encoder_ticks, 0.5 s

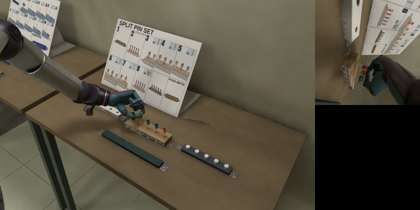R joints -52 92 -21 56 111 -56 -114, 633 205 67, 24 -89 -39, 97 26 0, 0, tips 18 39 106, 19 51 107, 7 45 65, -10 42 58, -22 41 52. Torso joints 838. Base. Camera 181 -442 725, 50 62 -61, 78 -63 0
1461,3095,1806,2690,3315,1407,755,0,18,39,106,19,51,107,7,45,65,-10,42,58,-22,41,52,838,0,0,2048

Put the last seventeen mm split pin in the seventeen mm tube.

1461,3095,1806,2689,3315,1407,754,7,18,31,107,17,64,107,7,44,73,-10,41,64,-21,39,59,838,0,0,2048
